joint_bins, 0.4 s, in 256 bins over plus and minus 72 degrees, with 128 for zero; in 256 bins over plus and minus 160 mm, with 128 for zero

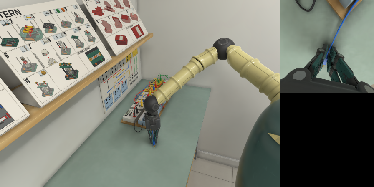R joints 108 20 59 106 -75 -61 -69, 662 52 840, -4 3 -100, -56 -83 0, 11. Torso joints 600. Base. Camera 14 616 1647, 69 -52 -51, -63 -77 -6

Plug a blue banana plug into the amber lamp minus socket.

136 130 131 129 130 121 121 1 128 128 128 128
